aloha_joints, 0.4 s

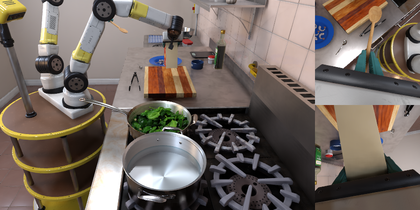R joints 28 17 -9 88 53 70 76, 640 -337 259, 57 58 -58, -72 69 -2, 70. L joints 19 16 20 67 15 101 -95, 549 136 366, -7 -50 -86, -99 14 0, 11. Camera -427 -1225 624, 63 59 -50, 68 -73 0
[0.335, 0.287, 0.354, 1.172, 0.269, 1.757, -1.656, 0.10, 0.497, 0.305, -0.152, 1.544, 0.931, 1.228, 1.330, 0.63]

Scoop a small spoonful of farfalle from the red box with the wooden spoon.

[0.377, 0.283, 0.325, 1.037, 0.250, 1.881, -1.645, 0.00, 0.399, 0.226, -0.085, 1.639, 0.764, 1.368, 1.247, 0.59]
